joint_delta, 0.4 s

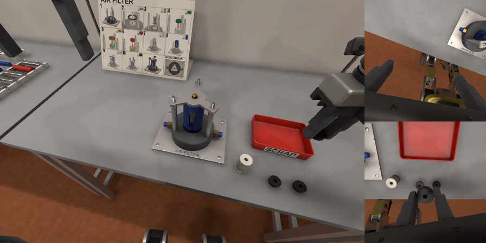R joints 98 69 -82 131 -78 99 -122, 322 -251 171, 1 1 -100, 8 -100 0, 29. L joints -15 134 43 113 -44 90 -134, 331 229 314, 0 0 -100, 0 -100 0, 110. Torso joints 402. Base. Head 5 50. Camera 117 6 421, 64 6 -77, 9 -100 0

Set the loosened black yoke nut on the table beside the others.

R443695480573441459453490 B500500500 E500499
